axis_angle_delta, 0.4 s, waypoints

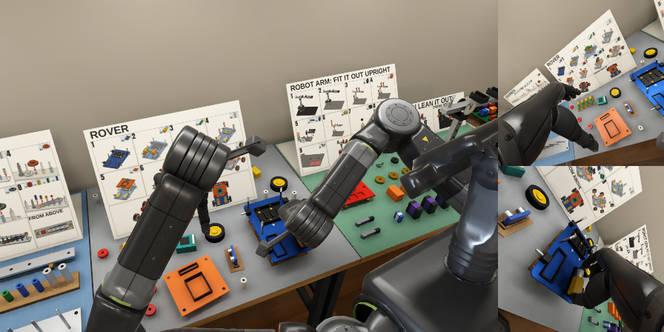R 378 59 73, 0 -38 -93, 99 -11 4, 31, tips 13 14 124, 16 76 125, 6 45 62, -10 43 56, -22 42 51. L 397 312 278, 0 0 -100, -100 0 0, 96, tips 15 12 123, 21 -106 124, 4 -106 125, -13 -107 122, -28 -104 102. Base. Camera -49 439 758, 67 -37 -64, -48 -88 0

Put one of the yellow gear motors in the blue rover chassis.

right position: 0.0 -0.1 -0.3; rotation: -0.04 0.67 -0.75 0.4; gripper: 1.7; thumb: 0.3 1.8 -0.3; index: 0.2 -1.8 -0.4; middle: 0.0 0.0 0.0; ring: 0.0 0.0 0.0; little: 0.1 -0.1 0.1
left position: 0.0 0.0 0.0; rotation: 0.71 -0.70 0.00 0.1
base: 0.0 0.0 0.0
